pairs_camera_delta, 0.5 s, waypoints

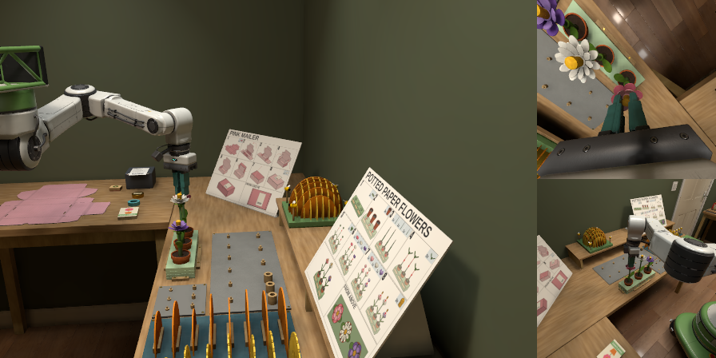R -274 37 1527, 2 96 28, -89 -12 45, 13. Base. Camera 1445, -1 -96 -29

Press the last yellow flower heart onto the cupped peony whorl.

position x=+0 y=+1 z=+0 grip=+15 | base forward=+0 left=+0 turn_left=+0.0
